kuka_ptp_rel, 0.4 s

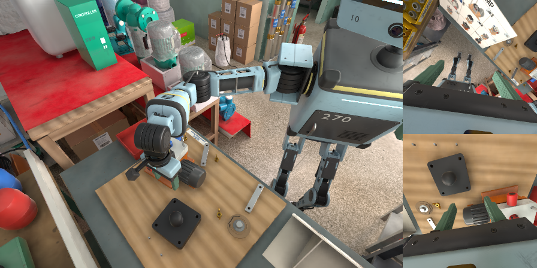R joints 109 71 -76 74 86 -100 20, 492 -572 179, 0 0 -100, -30 -95 0, 63. L joints 150 0 -81 59 121 -115 69, 432 -20 479, 0 0 -100, 0 -100 0, 110. Torso joints 447. Base. Camera 782 -348 772, -64 -22 -74, -28 96 -3

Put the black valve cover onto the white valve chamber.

R: PTP_REL {A1 -5.09, A2 -9.81, A3 -0.84, A4 -8.96, A5 -2.09, A6 6.65, A7 0.67}
L: PTP_REL {A1 0.02, A2 0.02, A3 0.02, A4 0.08, A5 0.03, A6 0.01, A7 0.07}
